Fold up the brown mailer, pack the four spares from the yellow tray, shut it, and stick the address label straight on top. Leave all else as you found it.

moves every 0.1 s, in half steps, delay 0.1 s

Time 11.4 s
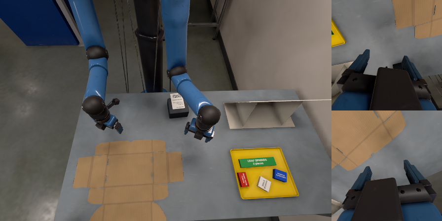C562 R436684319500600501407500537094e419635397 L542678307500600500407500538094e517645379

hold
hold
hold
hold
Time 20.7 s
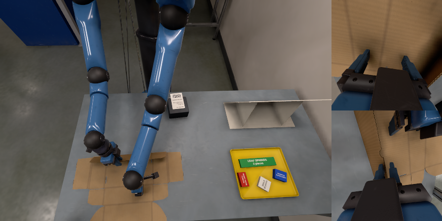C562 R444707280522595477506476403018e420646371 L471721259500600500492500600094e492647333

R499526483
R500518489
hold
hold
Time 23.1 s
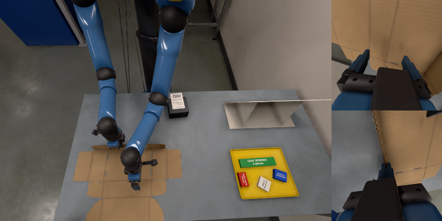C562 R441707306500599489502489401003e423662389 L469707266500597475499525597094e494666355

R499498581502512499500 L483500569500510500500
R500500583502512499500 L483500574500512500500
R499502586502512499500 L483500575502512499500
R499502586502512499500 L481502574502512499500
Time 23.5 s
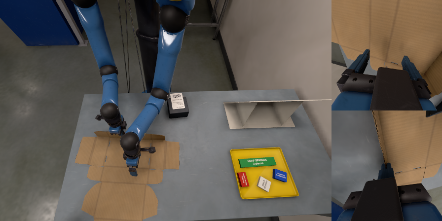C562 R441707322499599489493489401003e421669401 L466706280498597475507525597094e496671364

R499502581502510499500 L481502570500510500500
R500502572502510499500 L483500565501510502500
R498504564502510499500 L484500558503510501500
R499504551502508499500 L488502547502508499500
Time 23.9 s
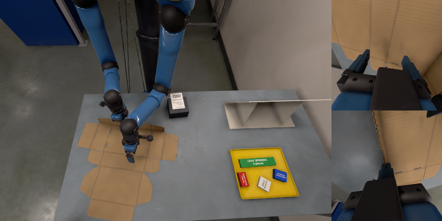C562 R441707341498599489485489402003e418676418 L461706297496597476515525596094e498676378

R499504538502506499500 L492502536500506500500
R501504522 L496500520
hold
hold
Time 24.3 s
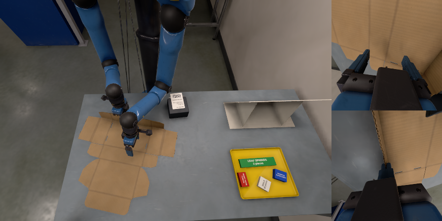C562 R441707346498599489482489402003e417677423 L460706302495597476518525595094e499677381

hold
hold
R500500500500500500500
hold
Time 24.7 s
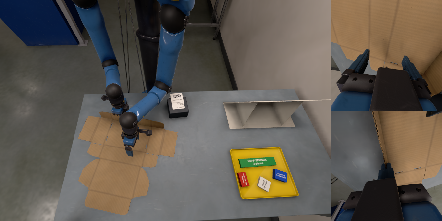C562 R441707346498599489482489402003e417678423 L460707302495597476518525595094e499677381

hold
hold
R500500500500500500521 L477486482502482504493
L452472462502462510484
L436462450504450514500
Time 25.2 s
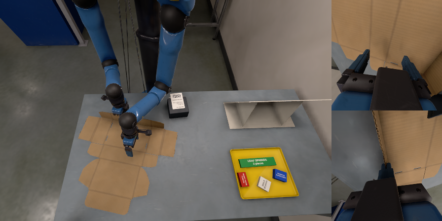C562 R441707346498599489482489402003e417678423 L458705300495597476512524596094e498676379

R499498498500500500527 L426458443505444515475
R501488497499500498500 L420454439506442517500
R502476499495500498509 L418452440504440518489
R501462497488500499500 L420452439503438516500
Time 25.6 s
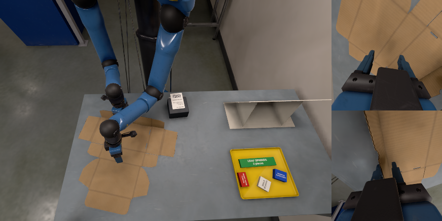C562 R441705346498599488482488402036e417677423 L440695286494597477464519591062e483665360

R495456494484502498506 L422452439503438516491
R468468477488518497500 L420450439504440518500
R438484460492538493509 L424456444504442518493
R417488443496552491500 L444480457503448516500
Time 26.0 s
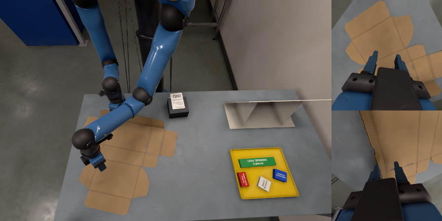C562 R436698342499598479472480406049e415677422 L422684273492597477424509564044e470649346

R406488433500560489508 L466506474503456512497
R402488428501564488500 L486520489502468510500
R400486429503564488509 L497522497499478507500
R400486429506564489500 L502514499500490504500
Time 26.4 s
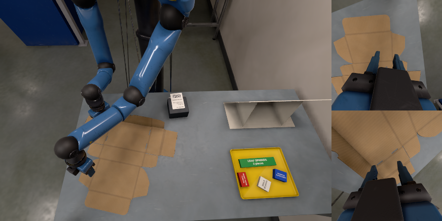C562 R415695327498598480431484429066e411674408 L416686268491597477408501539040e468646344

R399486427507566490509 L501504502501498502500
R397484428510566489500
R397484426512564488508
R399484427513564490500
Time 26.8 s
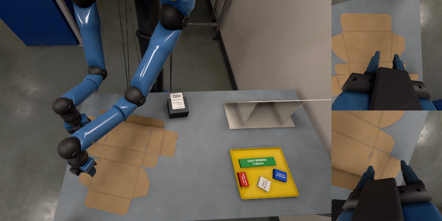C562 R392692311499599488404496471084e402663389 L416687268491597477407500536040e468646344

R403486430511564491506
R413486438506558493500
R426486448502548495503
R445488461500536496500
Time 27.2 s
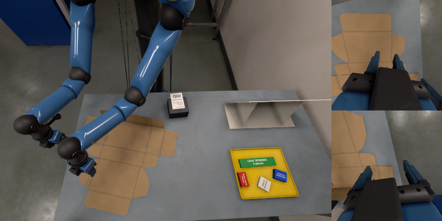C562 R371690297503600495401503516094e390646373 L415687268491597477407500536040e468646344

R464492473499524498500
R483496486500512500500
R496498495
hold
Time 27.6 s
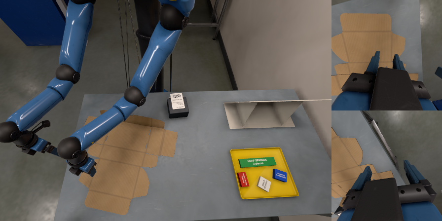C562 R364688292504600496405505531094e387641370 L415687268491597477407500536040e468646344

hold
B500500501
B502502511
B504507528
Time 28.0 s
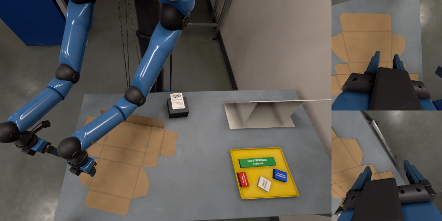C562 R365688291504600495405505531094e388641368 L416687267491597477407500536040e469646344

R504500498500500500500 B507511544
L508502494 B508512551
B507511549
B505509538
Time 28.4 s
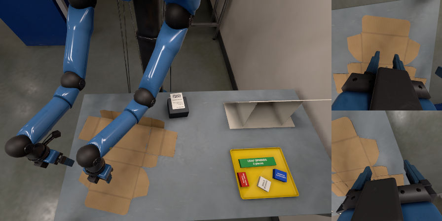C562 R386688277505600496402505520094e399641357 L439687259494597476403500525040e482646341

B503504520
hold
hold
hold
